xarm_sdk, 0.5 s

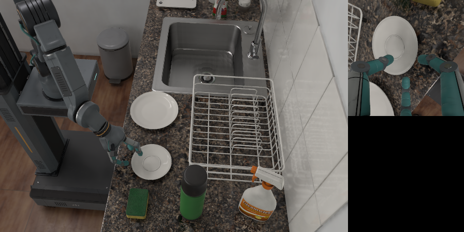R 443 -349 47, 54 -7 -84, -83 11 -54, 55, tips 0 -36 147, 30 17 147, -31 18 147. Camera 643 -945 1083, -5 60 -80, 100 8 0
arm.set_servo_cartesian([442.5, -349.1, 46.6, -147.1, 0.0, -97.4])
arm.set_gripper_position(329)
arm.move_thumb(0.0, -35.9, 146.7)
arm.move_index(30.4, 17.4, 146.9)
arm.move_middle(-31.0, 17.7, 146.5)

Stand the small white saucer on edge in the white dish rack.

arm.set_servo_cartesian([466.3, -352.6, 21.9, -147.1, -0.1, -97.4])
arm.set_gripper_position(333)
arm.move_thumb(0.0, -36.1, 146.7)
arm.move_index(30.7, 17.6, 147.0)
arm.move_middle(-30.8, 18.1, 147.0)
